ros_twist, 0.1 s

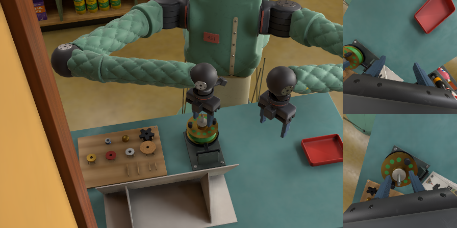R 624 -24 130, 0 -1 -100, 50 87 -1, 48. L 689 213 203, 0 0 -100, 62 79 0, 75. Camera 1808 104 1514, -65 -13 -75, -16 99 -4

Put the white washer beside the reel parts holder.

right_twist: {linear: {x: 0.002, y: 0.002, z: -0.029}, angular: {x: 0.00, y: 0.00, z: 0.00}}
right_gripper: {position: 0.048}
left_twist: {linear: {x: 0.000, y: -0.001, z: 0.000}, angular: {x: 0.00, y: 0.00, z: 0.00}}
left_gripper: {position: 0.075}
